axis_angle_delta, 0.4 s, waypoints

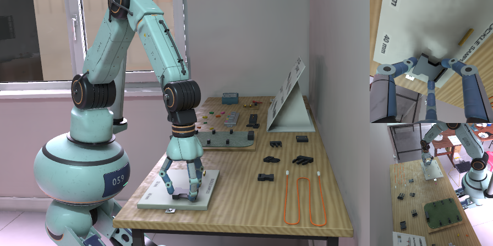R 415 -209 35, 0 0 -100, 96 29 0, 58, tips 0 -41 147, 29 16 148, -33 18 149. Base. Camera 961 -1192 482, -47 85 -23, 88 47 -5

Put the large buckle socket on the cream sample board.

position: -0.1 0.0 -0.4; gripper: 4.3; thumb: 0.0 0.2 0.0; index: -0.7 -0.2 -0.1; middle: 0.5 -0.1 -0.1
